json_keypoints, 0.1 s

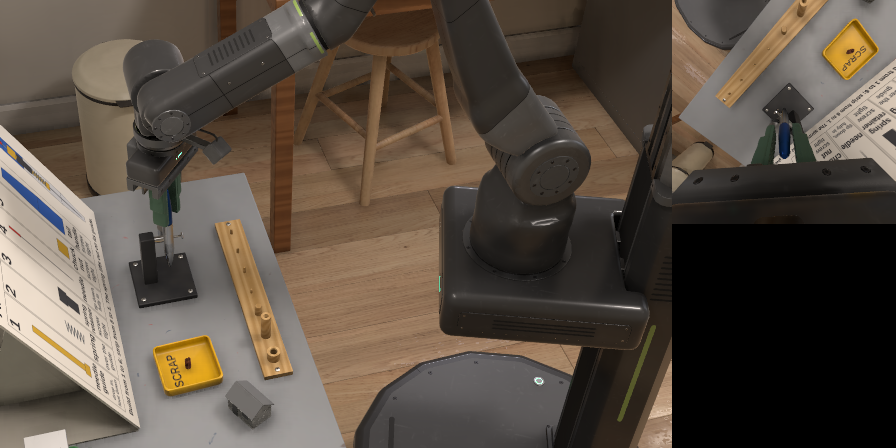R 567 121 939, 0 0 -100, 32 95 0, 22. Camera 308 1238 1991, 2 -73 -69, -100 -7 5
{"arm": {"points": [567.2, 121.5, 1058.6, 560.8, 101.5, 938.6, 574.0, 141.1, 938.5]}}

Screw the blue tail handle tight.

{"arm": {"points": [567.4, 121.5, 1058.4, 564.4, 111.8, 938.4, 570.8, 130.8, 938.4]}}
